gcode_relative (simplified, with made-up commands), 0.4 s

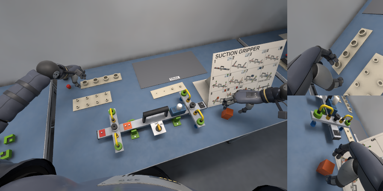R 480 -406 82, 0 0 -100, 30 96 0, 56, tips 15 11 124, 23 82 126, 7 82 125, -10 40 66, -21 39 60. L 547 391 116, 0 0 -100, -100 -2 0, 43, tips 15 -18 124, 23 -76 125, 6 -77 125, -10 -40 66, -21 -39 60. Base. Head 6 57. Camera 119 7 690, 54 6 -84, 10 -99 0

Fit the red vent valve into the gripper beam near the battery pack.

T1 G91 G1 X0.0 Y0.0 Z0.0 A0.0 B0.0 C0.0 S55.8
T2 G91 G1 X18.5 Y97.1 Z-39.1 A-0.5 B0.4 C5.0 S43.2
